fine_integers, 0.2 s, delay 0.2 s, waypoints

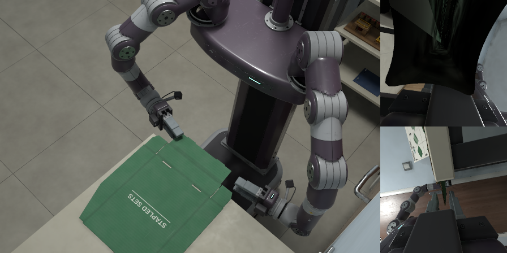R 315 -73 862, 27 96 0, 0 0 -100, 28. L 324 189 864, 13 -99 0, 0 0 100, 28. Base. Camera 964 441 2192, -44 -32 -84, -65 76 5
31492,-7308,86165,-15608,2142,-2149,2795,32399,18921,86392,15672,1009,990,2837,0,0,0

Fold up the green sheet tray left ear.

31830,-5799,86121,-15656,2130,-2159,2795,32340,18855,86432,15808,969,1006,2837,-19,-82,1
